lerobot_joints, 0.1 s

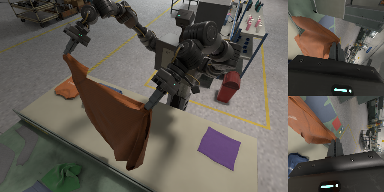R joints 141 10 -130 49 -61 24 -127, 749 -259 1627, 76 -6 -64, 63 -15 76, 3. L joints 134 18 -104 44 -71 13 24, 747 258 1628, 77 -12 -63, 63 -8 77, 2. Torso joints 937. Base. Camera 1009 456 2016, -53 -45 -72, -66 75 2
{"right_j1.pos": 140.9, "right_j2.pos": 10.2, "right_j3.pos": -130.1, "right_j4.pos": 48.7, "right_j5.pos": -61.1, "right_j6.pos": 23.6, "right_j7.pos": -127.1, "right_grip.pos": 2, "left_j1.pos": 134.1, "left_j2.pos": 18.2, "left_j3.pos": -104.1, "left_j4.pos": 44.4, "left_j5.pos": -71.1, "left_j6.pos": 13.1, "left_j7.pos": 23.8, "left_grip.pos": 2, "t1.pos": 937.2, "forward.pos": 0.0, "left.pos": 0.0, "turn_left.pos": 0.0}

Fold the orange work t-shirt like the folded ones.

{"right_j1.pos": 140.2, "right_j2.pos": 10.1, "right_j3.pos": -130.6, "right_j4.pos": 47.4, "right_j5.pos": -60.6, "right_j6.pos": 24.1, "right_j7.pos": -127.6, "right_grip.pos": 4, "left_j1.pos": 133.8, "left_j2.pos": 16.9, "left_j3.pos": -104.8, "left_j4.pos": 42.2, "left_j5.pos": -70.8, "left_j6.pos": 14.0, "left_j7.pos": 23.1, "left_grip.pos": 1, "t1.pos": 937.3, "forward.pos": -0.4, "left.pos": 0.0, "turn_left.pos": 0.1}
